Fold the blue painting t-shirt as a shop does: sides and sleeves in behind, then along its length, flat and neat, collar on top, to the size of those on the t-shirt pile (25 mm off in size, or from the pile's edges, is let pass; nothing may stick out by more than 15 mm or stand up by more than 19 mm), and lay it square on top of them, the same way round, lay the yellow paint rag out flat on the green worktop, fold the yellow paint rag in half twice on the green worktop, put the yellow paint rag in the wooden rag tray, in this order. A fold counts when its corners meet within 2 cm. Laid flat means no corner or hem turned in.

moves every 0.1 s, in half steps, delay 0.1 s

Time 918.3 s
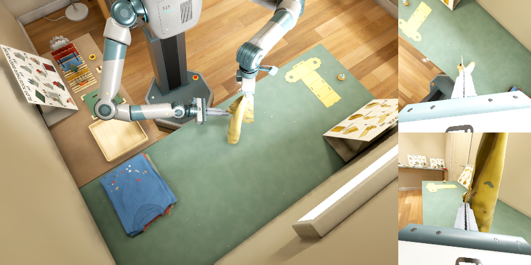C569 R542819398597524505505500400002e393789390 L555751386517599498488500401002e590696459

Re501522516
Re499524517
Re501526518
Re501530521
Re501526518
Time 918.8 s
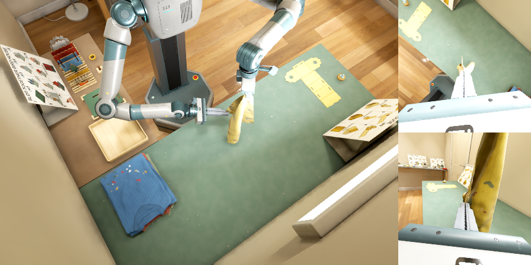C569 R542819398597524505505500400002e392794395 L555751386517599498488500401002e590696459

R499498499500500503500 L503498503
R495494494498500504500 L504498504500498500500
R491490487500502508500e496488493 L508500503
R485490481500504511500 L511500503500496500500
R480486475500504514500 L514500503500496500500
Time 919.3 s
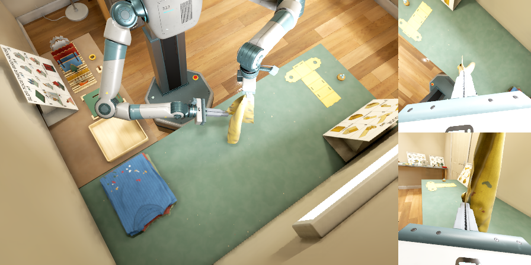C569 R540818396596528504504500400002e391795396 L556751386517599498489500401002e590696459

R474480467501504518500 L515500505500494503500
R469476458499506523500 L517500503500494503500
R465472453500506527500 L521500502500492503500
R461470449499506531500 L524500502500492503500
R458466446499506531500 L525502504500490503500
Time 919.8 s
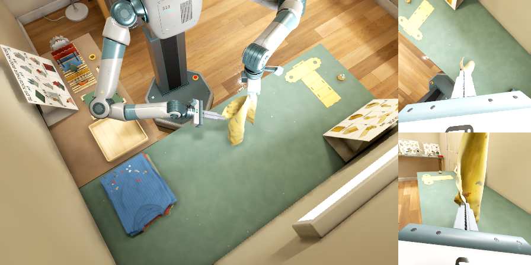C569 R534814386590544500500501400002e388784389 L560751386515599499494500400002e592697460

R458464443497506532500 L527506502500490503500
R461462441496504534500 L527508500497488503500
R465456437493498537500 L527512497494486503500
R468454434493494539500 L527516497491482505500
R471450434491490541500 L527520497491480505500
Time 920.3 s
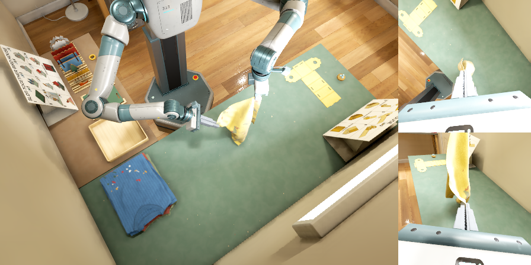C569 R525806372576565497499497400002e389766380 L566754385513599498503498400002e595699462

R474448431491490541500 L530520497490480507500
R473446430490490542500 L528520495490480504500
R473444430489490541500 L528520495488480505500
R475442433489488541500 L526522492488478505500
R480442437486486538500 L523524489488478505500
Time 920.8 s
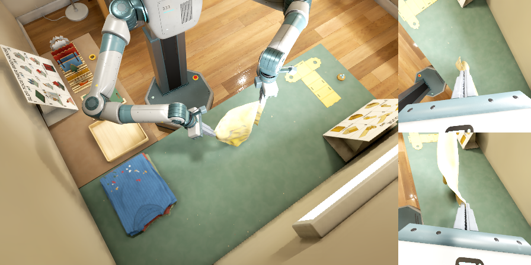C569 R519795357554584497509491401002e400748373 L572759383510599492519491402002e600703466

R488440443482480536500 L523528487489478502500
R495440447479478533500 L523530484487478501500
R500442450476476530500 L522530482486478500500
R503446453478478529500 L519528482487478501500
R504448458478478526500e567440498 L518526484487480501500
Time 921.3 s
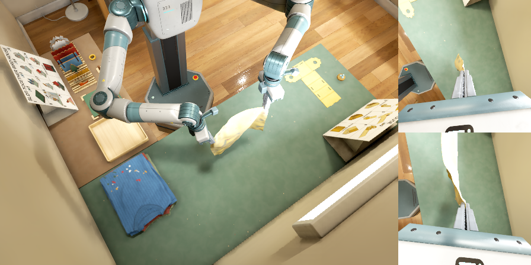C569 R518783345533594491528482406002e414734371 L577765379510598485535483408002e603707468

R504454463481480523500 L513522485489482502500e504514499
R501460469484484521500 L512518489490486501500
R498466474488486517500 L509514492492488500500
R498474480490490512500 L507512493494490500500
R499480484491492511500 L504510496494492500500
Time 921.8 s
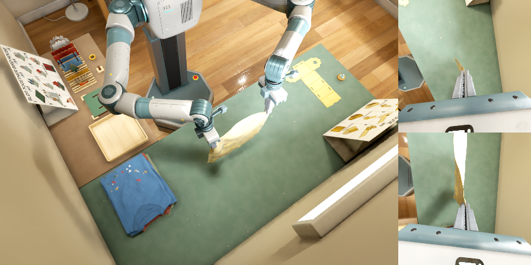C569 R519775338521597485542477412002e424724371 L579770376511597480545477414002e605709469

R502486490493494507500 L503506497497494500500
R500492494 L503502500497496500500
L501500501
R499496501
hold
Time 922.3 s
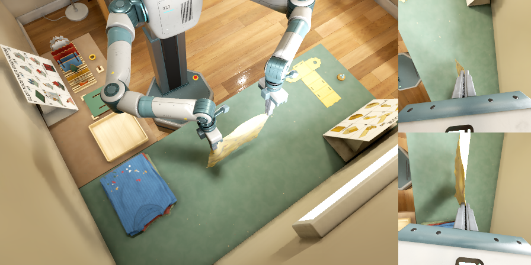C569 R519773336518597482545476414002e426723371 L580771375512597479547476415002e605710469

hold
hold
hold
hold
hold
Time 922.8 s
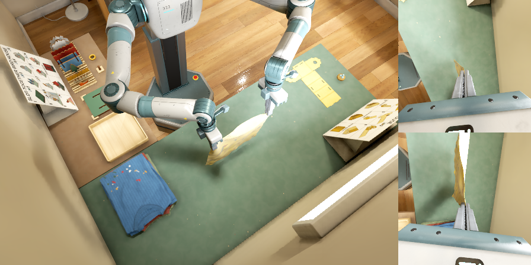C569 R519773336518597482545476414002e426723371 L580771375512597479547476415002e605710469

L497496503
hold
hold
hold
hold
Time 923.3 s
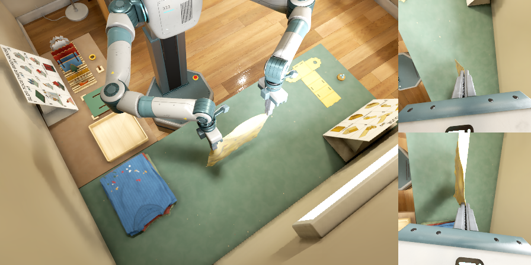C569 R519773336518597482545476414002e426723371 L580771375512597479547476415002e605710469

hold
hold
hold
hold
hold
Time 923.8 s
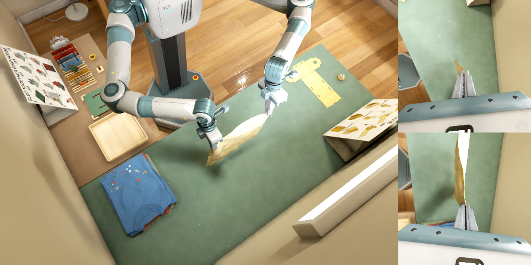C569 R519773336518597482545476414002e426723371 L580771375512597479547476415002e605710469

hold
hold
R501498499499500501500 L501498499
R504498493497498503500 L506498495497500503500
R511500482493498507500 L512502483496498504500
R517500471490496510500 L522504474493498507500
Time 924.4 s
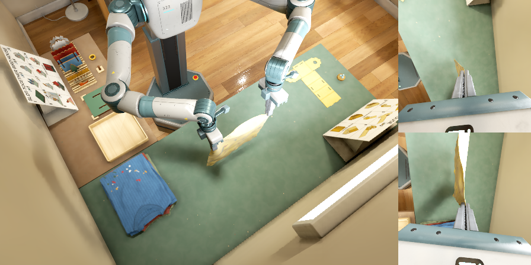C569 R520773334517597481546475415002e428722371 L581771374511597478547475415002e605710469

R524500458485496514500 L531506460488496508500
R527502447482496516500 L539506450485496511500
R532502440480494519500 L542508445483496511500
R535502438478494518500 L543508443481496512500
R533504442481496515500 L540510446484496509500
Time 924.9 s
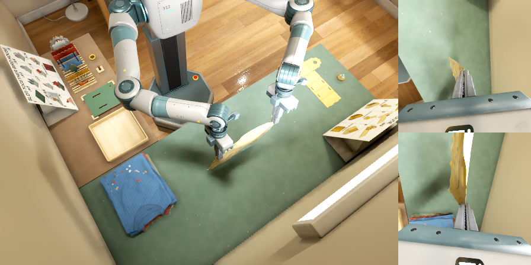C569 R526774323506595470553471420002e442720374 L589773363504595469552472419002e605716468

R530508447486498508500 L536512453488496505500
R527512456490498504500 L528512457492498500500
R523516460493498498500 L524512461
R517516468494498497500 L518516470494498497500
R509518478 L512516481494498497500
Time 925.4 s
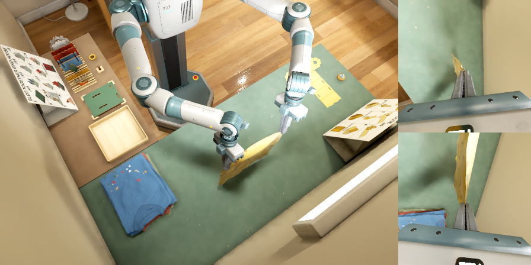C569 R532777313503593464555468423002e454722377 L596776354502593464553468422002e602720463

R500518497 L500520500
R489522518e489510494 L488522519499500499500
R479524536 L476524536
R469526548500500500500 L467526547503500503500
R463526554501500501500 L464526553
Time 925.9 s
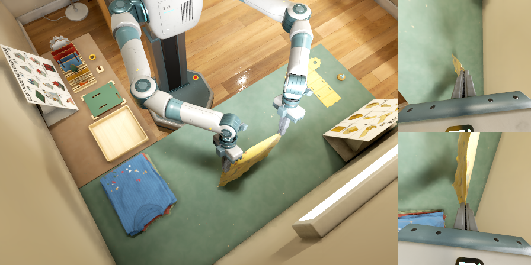C569 R530782316504593462555466423002e448724375 L593781357503593462553467422002e606722467

R461530555504502502500 L463528554
R461532555 L464530555504502502500
R463532557 L464532555
R463532557503500503500 L464532555e518510525
R461536555e463518493 L461536555501500501500
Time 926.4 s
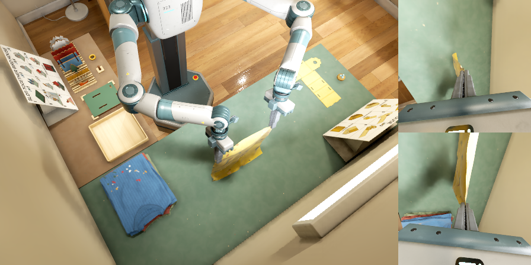C569 R523789327503593464555468423002e437728372 L586788368502593464553469421002e611725474

R463542554 L463540554
R466548554503500500500 L464548553
R466554554 L464554553
R467554553 L464556553501500501500
R466554551 L464556553
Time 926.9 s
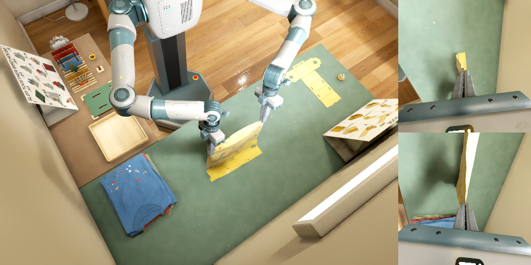C569 R515800338503593465555469422002e428733371 L578799379502593464553469421002e615728480

R466554551 L466556554
R464556553 L464558555
R464558555 L466556554
R466556554e476530501 L467558555
R468556554 L468558554
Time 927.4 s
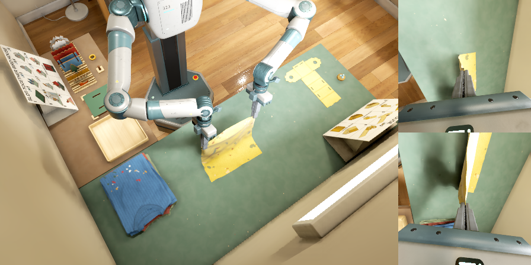C569 R508812350503594465555469422002e421740371 L571811391502594465553469421002e618735484

R468556551500500500500 L468558554
R467558553499500499500 L468556551499500499500
R467558550 L469558548
R466560548499498499500 L467558547497498497500e500536508
R466560548497498500500 L469558546496498498500
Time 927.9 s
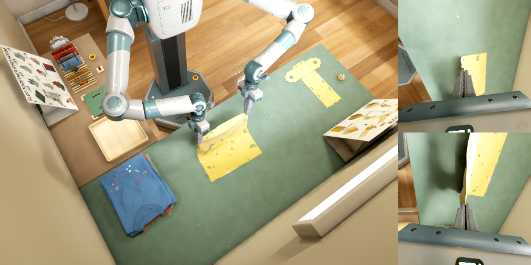C569 R501825360503593464555468423002e416747372 L565825401503593464553468422002e619744487

R467560550496498498500 L469558546494498497500
R468562551 L471560549
R467560550497500497500 L470560550494500497500
R469558548497500497500 L470558550
R470556547494500497500 L469556548494500497500
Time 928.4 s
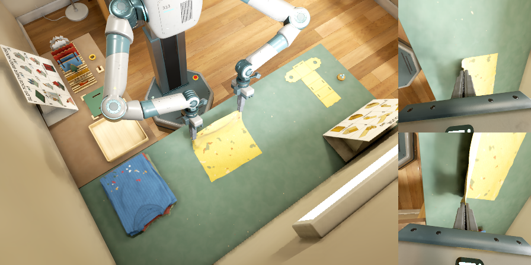C569 R494840371505592461555465424002e412756374 L558839412505592461553464423002e618754490

R473554544494498497500 L469552546494498497500e493546507
R473552542493498496500 L472548543493498496500
R475546537493498496500e485536511 L472546540493498496500
R476542536493498496500 L475544537493498496500
R476540533493498496500 L475540534493498496500
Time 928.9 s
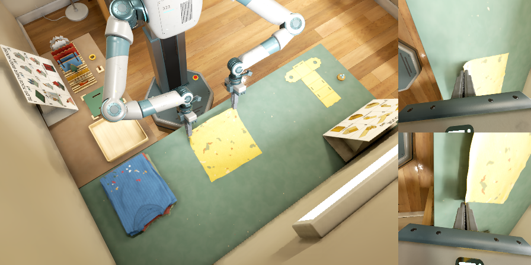C569 R489849379508590457555460426002e409765376 L553848420507590457553460425002e616764493

R478536532493500496500 L478538532493498496500
R479532528493500496500 L481532529493498496500
R482526525 L484528526
R485522522496498498500 L487522521494500497500
R489516518496498498500 L488516517496500498500
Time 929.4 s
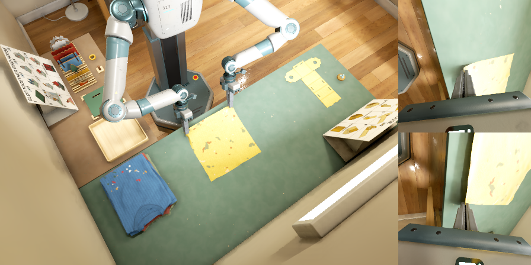C569 R485856385511588453554455429002e406772379 L549856426510588453553455428002e614773495

R491512514 L491510511496500498500
R494506508 L493506510
hold
R497500503 L497500503
hold
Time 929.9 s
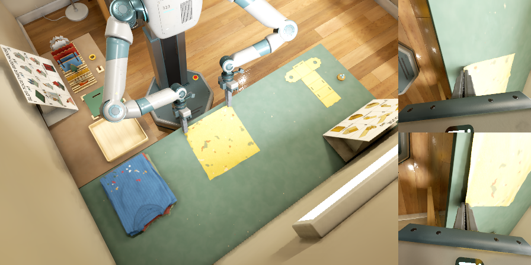C569 R484858386512587452554454429002e405774380 L547857427511587452552454428002e613775496

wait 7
R499498501499500499500
hold
hold
hold
hold
R497502503510502502500 L500502503510500502500
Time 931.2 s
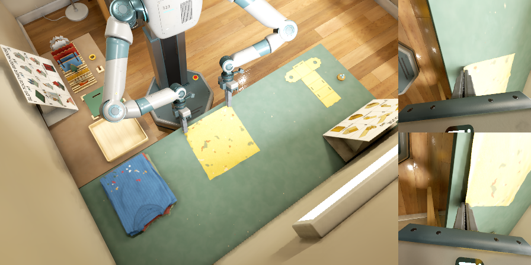C569 R484858386512587452554453430002e405774380 L547857427511587452552454428002e613775496

R497504503520504504500 L500506506520502504500
R497504503528504504500 L497508506528504504500
R497504503531504504500 L497508506531504504500e496462457
R497504506531504504500 L498506507531504504500
R497506506530506505500 L498506507532504505500
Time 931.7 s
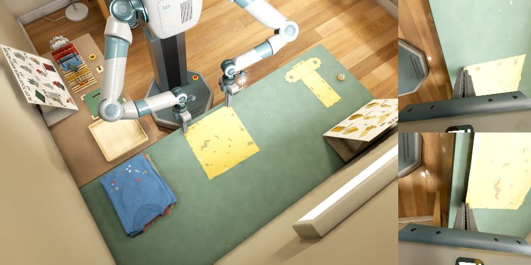C569 R483860387508595470553471420002e403770379 L547859428507595470552471419002e612770489

R496506507530506505500 L500506508532504505500
R496506507530504505500 L500506506532502505500
R496506507531504504500 L498506507531504504500
R494506508528504504508e499486493 L498504507530504505515
R493504510521504502500 L498502510520502504508
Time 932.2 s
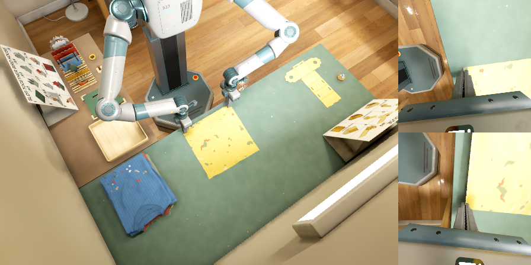C569 R483861387504599489551488415004e402766378 L547861429503600491550490414013e610765481

R492502512511502500514 L495500513510500502505
R494498511 L494498514503500500500
R494498514500500500509 L491498514500500500509
R494500514 L491498514
R492500512500500500509 L492500512500500500509
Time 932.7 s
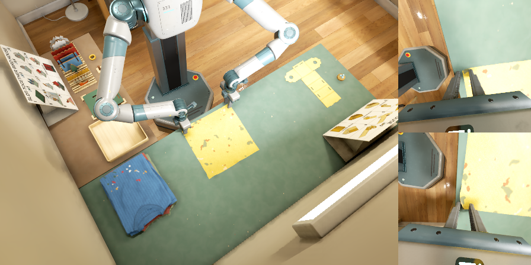C569 R482861390504600494550493414027e401766378 L546861432502600495550494414027e610765481

R494500511 L494500514
R494496511 L495496513
R497480508 L495482510e502486496
R498464504 L498466504
R500454500 L501454501
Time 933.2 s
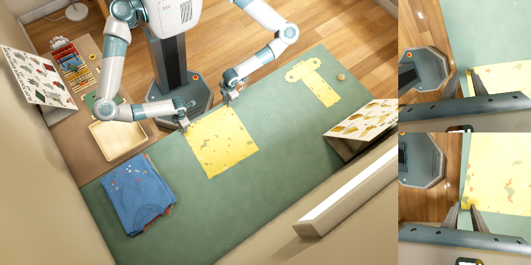C569 R481859391504600494550493414036e399765378 L545859433502600495550494414036e610764481

R500452497 L504452499
R503452497 L504450499
R501454499 L503450497
R500468500 L501464499
hold
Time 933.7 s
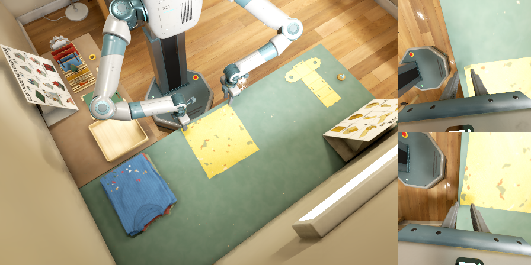C569 R481850391504600494550493414036e398760376 L546849433502600495550494414036e612758481

L500494503
hold
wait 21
R500512506503502503500 L497512500504500502500
R498524510507502504500 L497528497508500503500
R498536513511504506500 L497540497511500506500
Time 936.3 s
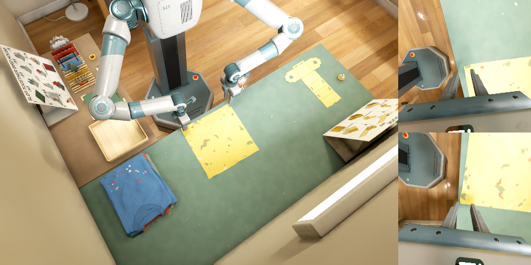C569 R481850391503600495549494413036e399761376 L546850433502600496550496413036e611758480

R497538511512504508500 L499542496512500508500
R498538513512504508500 L497540497511500509500
R497538514511504506500 L497538497510500507500
R495532510 L499530499
R496524507 L497522500
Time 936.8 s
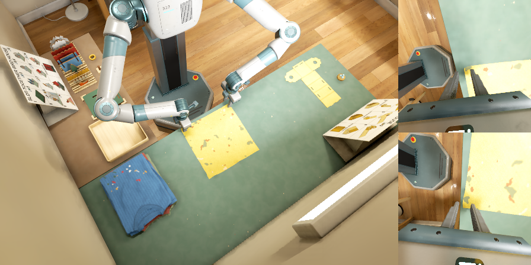C569 R481859393498600504547504412036e402765377 L545859432497600505550506414036e609763479

R498518504 L499516501
R500514503500500500500 L499514501500500500500
L501510501
R499504501500500500495 L501506501500500500495
R500500500 L501500501
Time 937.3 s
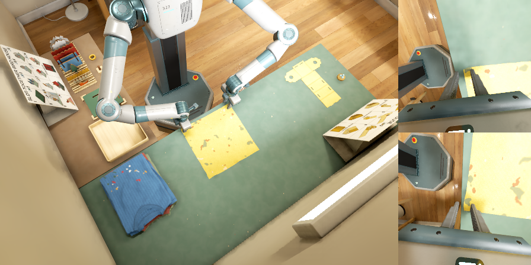C569 R480862394498600505547505412031e402767378 L545862431496600506550507414032e608765479

R501500499500500500495 L501500499500500500494e497494494
R503500494 L503500497
R503500494500500500495 L504500496500500500495
R503500494 L504500496
R504500496500500500495 L503500494500500500495
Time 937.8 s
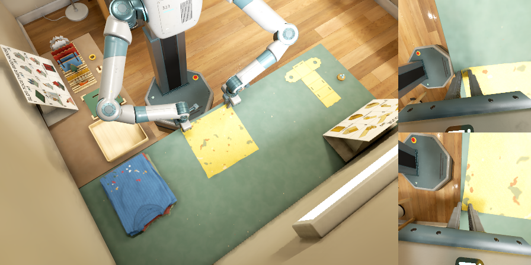C569 R481862393498600505547505412021e403767378 L546862431496600506550507413021e608764478

R503500494 L504500493
R503498494500500500495 L504498493500500500495
R503498494 L503498494
R503498494500500500497 L503498494500500500497
R503498494 L503498494
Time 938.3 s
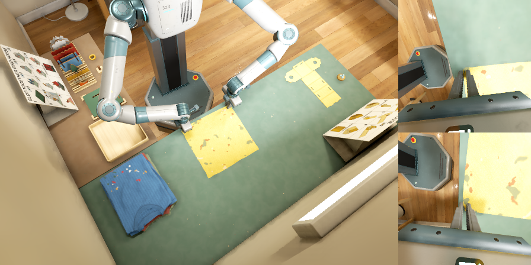C569 R482862391498600505547505412005e404767378 L546862429496600506550507413007e608764478

R503498494500500500495 L504498496
R503498494 L504498496
R503498494 L503498497500500500495
hold
hold
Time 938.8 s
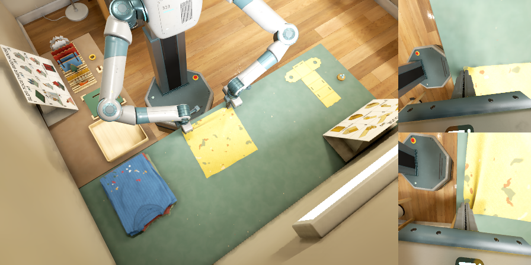C569 R482862390498600505547506412001e404766377 L547862428496600506550507413002e608763477

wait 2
R499496501497500500500 L501498504499500499500
R499492501496500498500 L501496504496500498500
R496486504493498496500 L500490506492498497500
R496480507490496493500e483488497 L497482508487498495500
R494472511489496488500 L492472512483498494500
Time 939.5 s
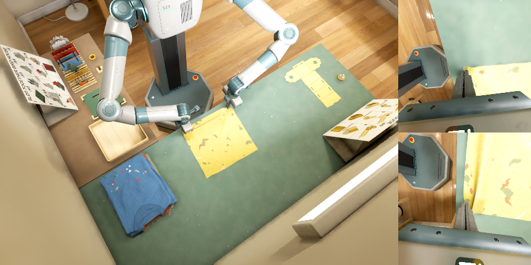C569 R482861390500600503547503412001e402765377 L547861428497600503550504414002e609763479

R492466512486494485500 L490466515479496492500
R490460515486496485500 L487460521479496492500
R489456521486496488500 L485456525482496495500
R486454524488498490500 L482454530485498495500
R485454528490496490500 L483456532486498497500
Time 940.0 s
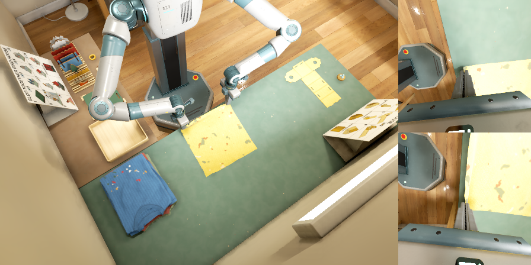C569 R480853393509599493550489414001e394763378 L545853432502599489552489415002e612762483

R482454528490496490500 L482456533485498495500e507490507
R482456528490496490500 L479456533487498495500
R480456532493498493500 L476456536490498495500
R478458535496498496500 L476456539494498497500
R476458539 L474458543
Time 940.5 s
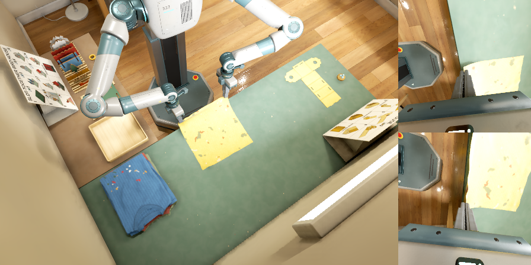C569 R477844399517598487551480416001e387760379 L540844439505598479553480418002e614760484

R476460542 L474460546500498500500
R476462539499498501500 L474462543
R478466535 L477466537500498500500
R482470528e496484498 L482472530
R486476524 L485478525
